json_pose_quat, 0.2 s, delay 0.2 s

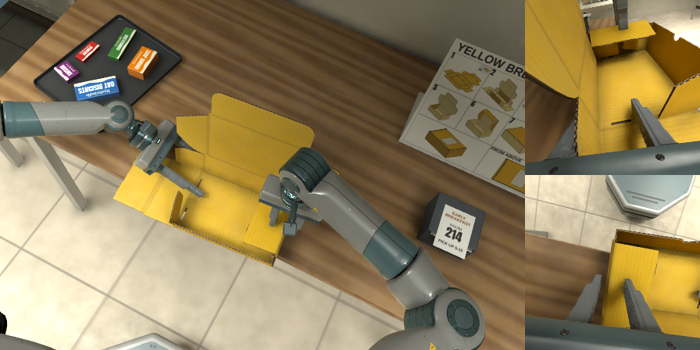R 557 -134 876, 0 1 -100, -8 100 1, 39. L 603 92 800, 3 -87 -49, -100 -2 -2, 66. Base. Camera 165 -174 1861, 43 12 -89, 43 -90 9
{"right": {"position": [0.557, -0.134, 0.876], "rotation": [0.002, 0.038, -0.999, -0.004], "gripper": 0.039}, "left": {"position": [0.603, 0.092, 0.800], "rotation": [0.349, 0.614, -0.606, 0.367], "gripper": 0.066}, "base": [0.000, 0.000, 0.000]}

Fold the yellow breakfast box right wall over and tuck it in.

{"right": {"position": [0.554, -0.141, 0.878], "rotation": [-0.001, -0.001, -1.000, 0.000], "gripper": 0.077}, "left": {"position": [0.602, 0.091, 0.793], "rotation": [0.342, 0.613, -0.611, 0.366], "gripper": 0.065}}
